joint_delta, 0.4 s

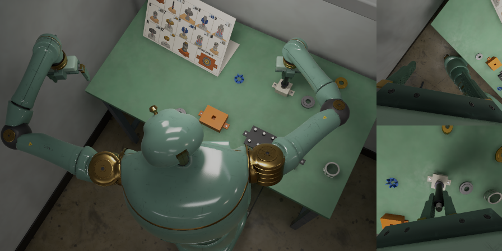R joints 68 55 -77 81 107 -96 -119, 494 -385 989, 0 0 -100, -11 -99 0, 20. L joints 107 74 -82 103 153 -141 85, 394 419 1250, 0 0 -100, 0 -100 0, 110. Torso joints 448. Base. Camera -265 -117 2548, 34 8 -94, 0 -100 -9

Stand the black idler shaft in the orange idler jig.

R543507463618524467628480 L499501501501499501499500 B500500500
